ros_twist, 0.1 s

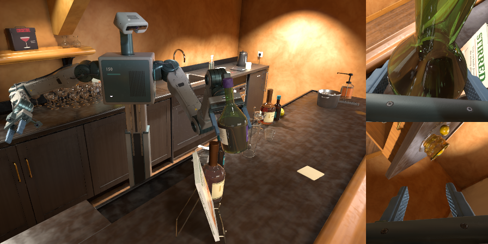R 583 -394 199, 93 26 -27, -5 80 59, 56. L 796 458 322, 78 18 -61, 10 -98 -16, 95. Camera 1561 272 662, -92 3 -38, 3 100 0

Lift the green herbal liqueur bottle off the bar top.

right_twist: {linear: {x: 0.005, y: 0.005, z: 0.004}, angular: {x: 1.81, y: 0.50, z: -0.54}}
right_gripper: {position: 0.056}
left_twist: {linear: {x: 0.024, y: -0.226, z: 0.036}, angular: {x: 0.16, y: 0.02, z: -0.13}}
left_gripper: {position: 0.085}
